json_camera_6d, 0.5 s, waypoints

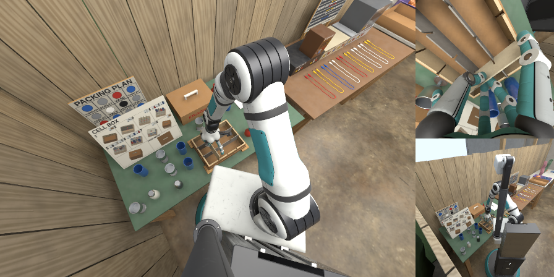R 13 26 924, -3 50 87, -87 41 -27, 1, tips 0 -8 147, 89 -29 145, 6 6 149, -6 7 147, -99 -33 140. Base. Camera 965, 0 -43 -90
{"arm": {"position": [0.013, 0.026, 0.924], "rotation": [0.495, 0.761, -0.420, -0.869, 0.415, -0.271], "gripper": 0.001, "thumb": [0.000, -0.008, 0.147], "index": [0.089, -0.029, 0.145], "middle": [0.006, 0.006, 0.149], "ring": [-0.006, 0.007, 0.147], "little": [-0.099, -0.033, 0.140]}, "base": [0.000, 0.000, 0.000]}

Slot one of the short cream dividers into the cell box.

{"arm": {"position": [0.013, 0.029, 0.928], "rotation": [0.494, 0.761, -0.420, -0.869, 0.415, -0.271], "gripper": 0.000, "thumb": [0.001, 0.002, 0.142], "index": [0.089, -0.029, 0.145], "middle": [-0.004, -0.007, 0.139], "ring": [0.001, -0.002, 0.141], "little": [-0.100, -0.033, 0.141]}, "base": [0.000, 0.000, 0.000]}
